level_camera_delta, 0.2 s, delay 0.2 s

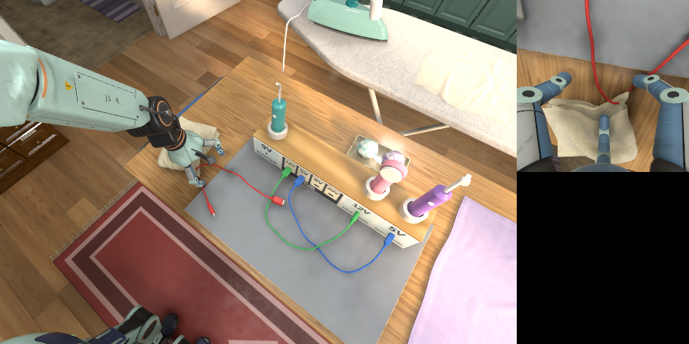R -178 637 352, 21 97 11, -85 24 -48, 92, tips 0 -59 146, 47 30 146, -40 26 145. Base. Camera 661, -3 89 45, 100 3 0

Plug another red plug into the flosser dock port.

R515517504499528497550t500497500i529513495m451521488 B500500500
